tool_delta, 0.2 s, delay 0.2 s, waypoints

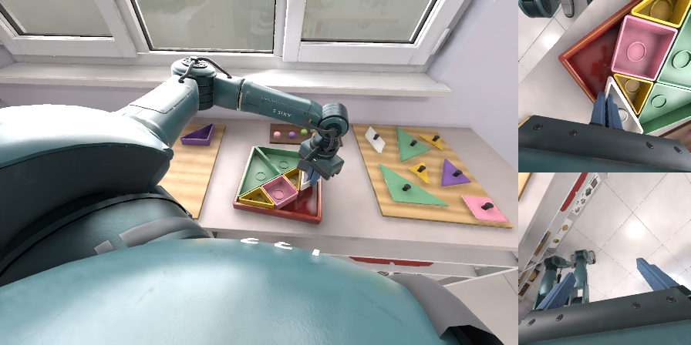R 461 215 -127, 0 100 0, 77 0 -64, 110. L 158 448 345, 0 100 0, -54 0 84, 2. Base. Head 40 50. Camera 525, 0 77 64, 100 0 0

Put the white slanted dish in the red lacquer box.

R500500500 L500500516499500499498 B500500500 E497500
